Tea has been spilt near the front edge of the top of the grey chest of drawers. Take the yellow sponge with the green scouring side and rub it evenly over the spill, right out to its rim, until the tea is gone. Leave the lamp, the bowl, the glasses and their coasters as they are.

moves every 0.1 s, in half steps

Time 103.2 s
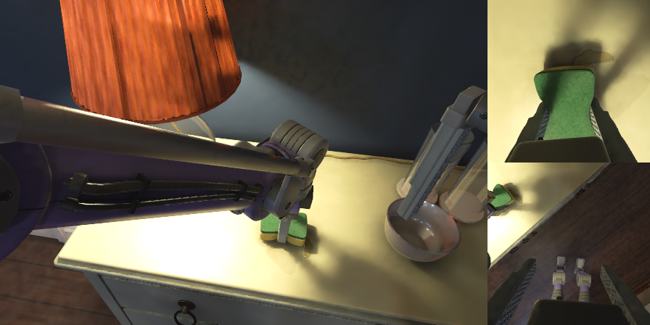C543 R544555282500600500559500419080e494507192 L522636343502599513484513402047e463522272

L524502497
L528502496
L527500494
L525500491
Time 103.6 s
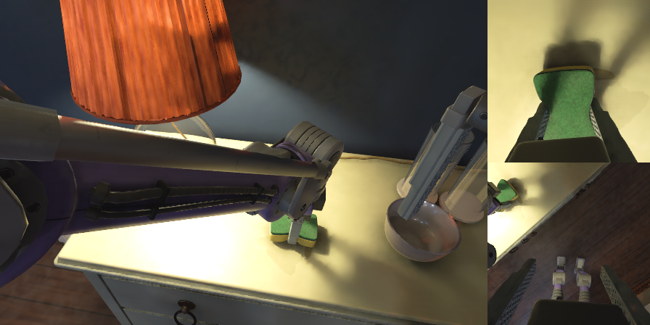C543 R544555282500600500559500419080e494507192 L527637343502599513484513402047e465524272

L522500487
L518500486
L509500486
L501500485
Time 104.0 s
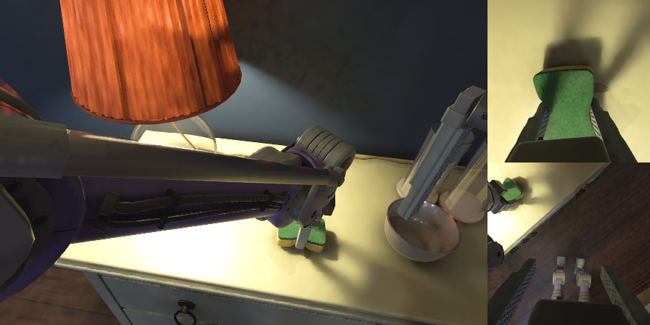C543 R544555282500600500559500419080e494507192 L530636339502599513484513402047e466525271

L496500482
L495500476
L496500468
L495500464
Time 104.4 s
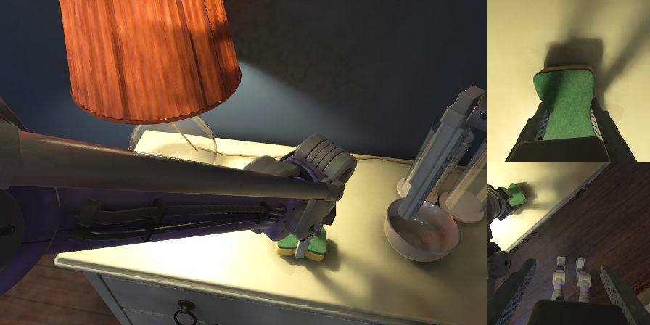C543 R544555282500600500559500419080e494507192 L529636334502599513484513402047e466522268

L493500465
L492500463
L492500463
L493500465
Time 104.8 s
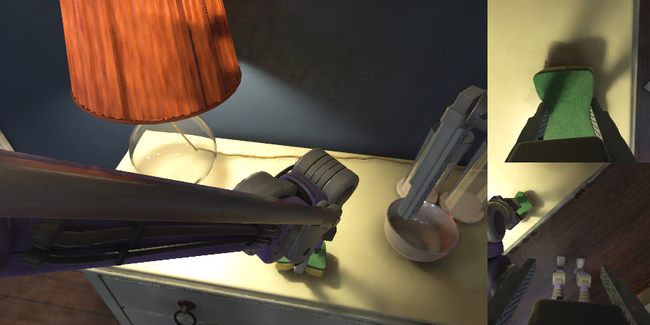C543 R544555282500600500559500419080e494507192 L528636326502599513484513402047e464519265

L494502469
L496502472
L497500476
L497500484
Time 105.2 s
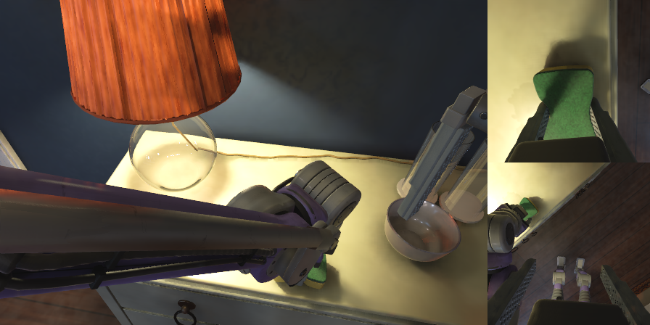C543 R544555282500600500559500419080e494507192 L527636320502599513484513402047e464517262

L500502500
L503502514
L505500525
L505500536
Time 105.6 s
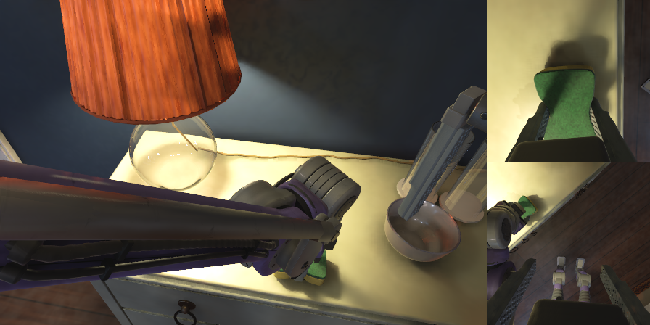C543 R544555282500600500559500419080e494507192 L528636324502599513484513402047e464517263

L505500544
L505500546
L507500545
L507500544
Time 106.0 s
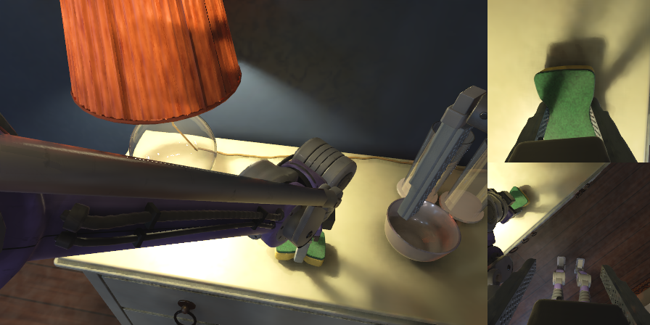C543 R544555282500600500559500419080e494507192 L529636333502599512484513402047e465521267

L506500542
L506500538
L506502527
L502502518
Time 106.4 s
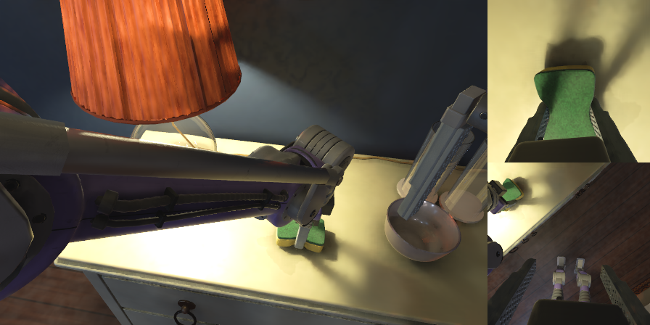C543 R544555282500600500559500419080e494507192 L530637340502599512484513402047e466524271

L496500501
L493500485
L490500469
L487502458
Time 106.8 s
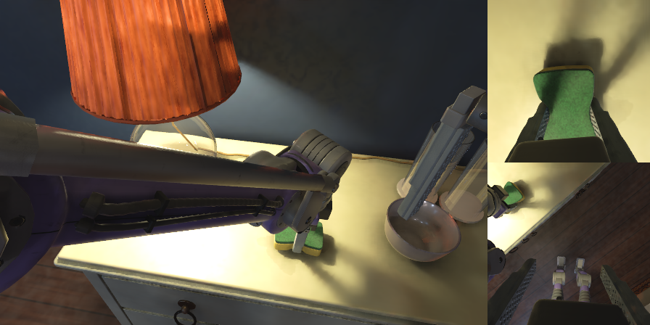C543 R544555282500600500559500419080e494507192 L528636337502599513484513402047e465523270

L485500448
L485498446
L484498450
L486500454
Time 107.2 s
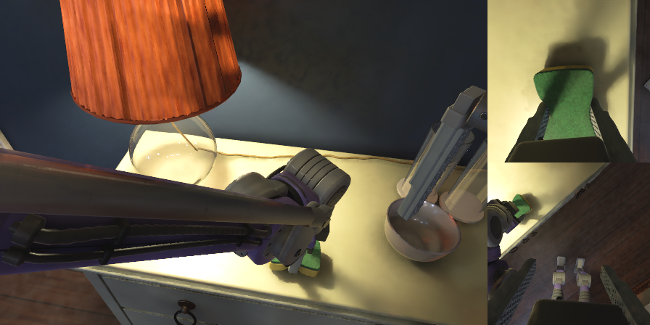C543 R544555282500600500559500419080e494507192 L525636326502599513484513402047e463518264

L488500464
L491500475
L493500497
L497502517
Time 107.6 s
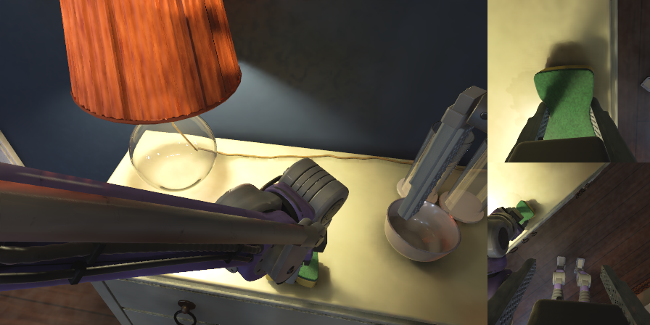C543 R544555282500600500559500419080e494507192 L523636322502599513484513402047e462515262

L499502533
L501502545
L503502553
L503502555
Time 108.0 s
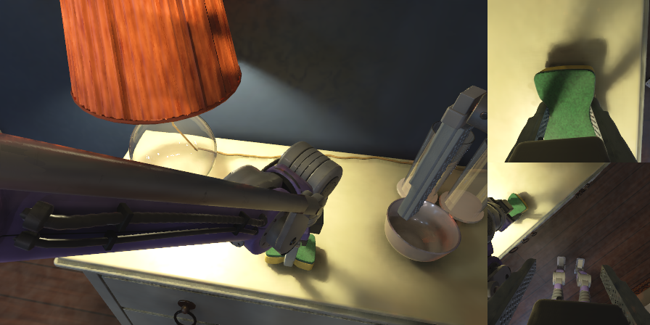C543 R544555282500600500559500419080e494507192 L524636332502599512484513402047e463518266

L503502555
L502500551
L500500541
L499500527
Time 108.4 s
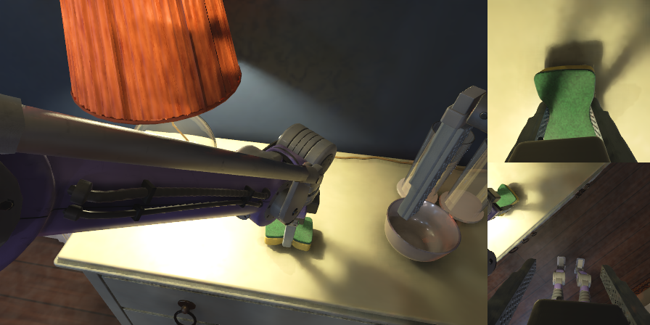C543 R544555282500600500559500419080e494507192 L524636341502599512484512402047e464522271

L495502505
L491500484
L487500466
L485500456
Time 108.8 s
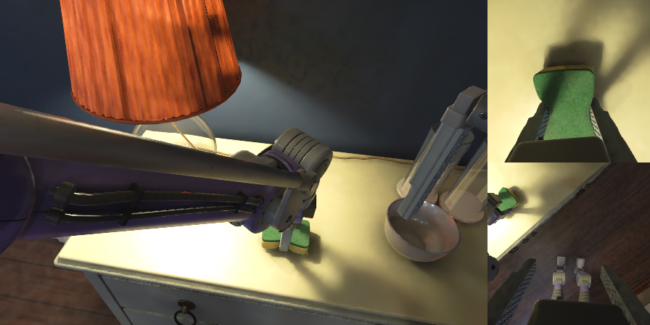C543 R544555282500600500559500419080e494507192 L522637337502599513484513402047e463521270

L483500448
L484502444
L485502446
L484500454
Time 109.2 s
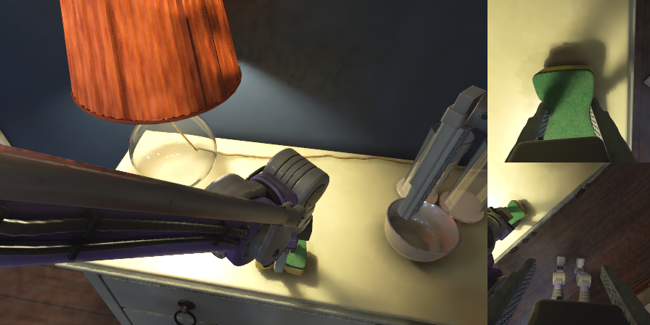C543 R544555282500600500559500419080e494507192 L518637326502599513484513402047e460516264

L486500464
L489500476
L495500495
L500500512
